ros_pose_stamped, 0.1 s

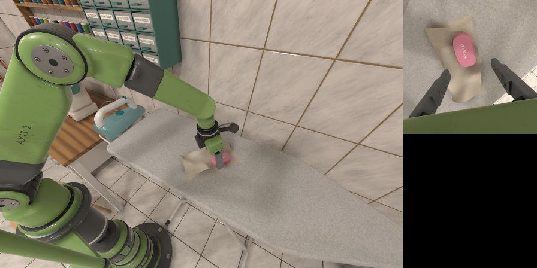R 393 -312 945, 16 -12 -98, -62 -78 0, 90. Camera 71 -440 1390, 63 35 -70, 49 -87 0
pose: {position: {x: 0.3925, y: -0.3121, z: 0.9455}, orientation: {x: 0.939, y: -0.329, z: 0.094, w: 0.032}}
gripper: {position: 0.0904}

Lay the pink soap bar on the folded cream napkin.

pose: {position: {x: 0.3549, y: -0.2928, z: 0.9691}, orientation: {x: 0.943, y: -0.330, z: 0.040, w: 0.014}}
gripper: {position: 0.1014}
